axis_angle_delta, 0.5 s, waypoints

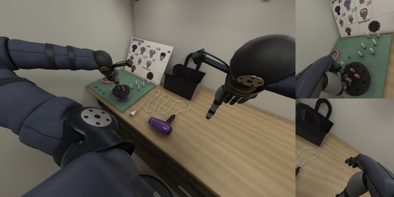R 435 77 235, 0 0 -100, 100 0 0, 96, tips 15 -12 123, 21 106 124, 4 106 125, -13 107 122, -28 104 102. L 279 536 140, 0 0 -100, -50 -86 0, 0, tips 15 -36 124, 16 -57 126, 7 -45 62, -10 -42 56, -22 -42 51. Base. Head 49 44. Camera 104 63 496, 47 54 -70, 76 -65 0

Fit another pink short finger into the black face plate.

right position: 0.0 0.0 0.0
left position: -0.1 -0.1 -0.5; thumb: 0.1 -0.9 -0.3; index: 0.1 0.8 -0.2; middle: 0.0 0.0 0.0; ring: -0.1 0.0 0.0; little: 0.0 0.0 0.0
base: 0.0 0.0 0.0
